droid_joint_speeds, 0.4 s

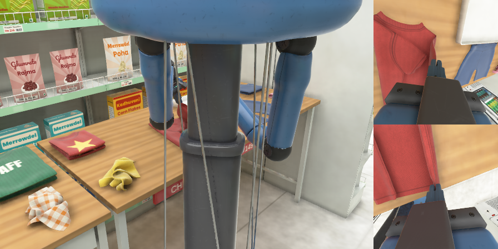R joints -42 -2 120 -10 -108 -8, 370 -1 853, 23 -1 -97, 71 -68 17, 4. L joints 10 17 107 14 -103 43, 586 253 932, 39 -17 -90, 65 -64 40, 2. Torso joints 656. Base. Camera -890 -82 1454, 90 18 -40, 19 -98 -1

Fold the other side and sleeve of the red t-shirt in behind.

[-0.15, -0.02, -0.03, -0.12, 0.04, 0.10, 0.97, 0.32, -0.22, 0.09, 0.37, 0.15, -0.22, 0.98, 0.000, 0.000, 0.000, 0.000]
